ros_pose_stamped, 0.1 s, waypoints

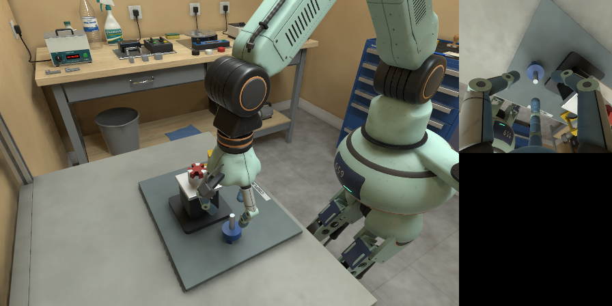R 463 199 101, 1 0 -100, 34 -94 0, 59, tips 0 -38 146, 32 19 146, -33 19 146. Base. Camera 549 576 497, -17 -81 -56, -98 19 2
pose: {position: {x: 0.4632, y: 0.1992, z: 0.1013}, orientation: {x: 0.985, y: 0.174, z: 0.003, w: 0.001}}
gripper: {position: 0.0592}
thumb: {thumb_x: 0.0000, thumb_y: -0.0376, thumb_z: 0.1462}
index: {index_x: 0.0324, index_y: 0.0188, index_z: 0.1464}
middle: {middle_x: -0.0327, middle_y: 0.0188, middle_z: 0.1463}
base: {forward: 0.0000, left: 0.0000, turn_left: 0.000}

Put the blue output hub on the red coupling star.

pose: {position: {x: 0.4629, y: 0.1987, z: 0.0729}, orientation: {x: 0.985, y: 0.174, z: 0.003, w: 0.001}}
gripper: {position: 0.0522}
thumb: {thumb_x: 0.0000, thumb_y: -0.0356, thumb_z: 0.1462}
index: {index_x: 0.0304, index_y: 0.0178, index_z: 0.1464}
middle: {middle_x: -0.0306, middle_y: 0.0178, middle_z: 0.1463}
base: {forward: 0.0001, left: 0.0000, turn_left: 0.000}
